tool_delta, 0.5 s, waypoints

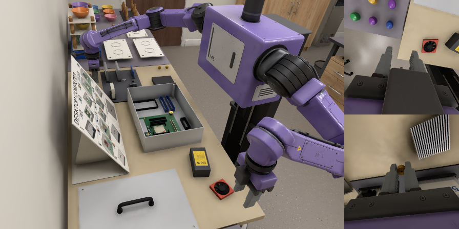R -333 696 1113, 0 100 0, -30 0 96, 16. L 238 570 391, 0 100 0, -33 0 94, 40. Base. Camera 740, 5 62 78, 100 -8 0

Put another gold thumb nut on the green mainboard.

R499500483500500500484 L500500500500500500500 B500500500
